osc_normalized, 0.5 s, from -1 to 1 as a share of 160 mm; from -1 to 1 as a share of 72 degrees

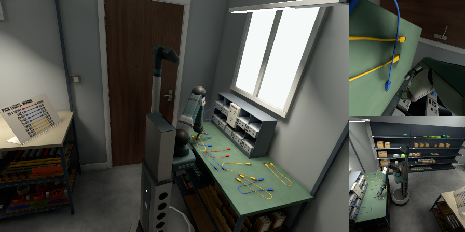R 519 313 62, 85 -8 -51, 3 99 -10, 21, tips 15 22 125, 15 73 126, 7 43 74. Base. Camera -515 -910 918, 44 79 -41, 89 -45 10

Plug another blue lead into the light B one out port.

[0.020, -0.004, -0.049, 0.001, 0.001, -0.008, 0.56, 0.000, 0.000, 0.000, 0.000, 0.000, 0.000, 0.000, 0.000, 0.000, 0.000, 0.000, 0.000]
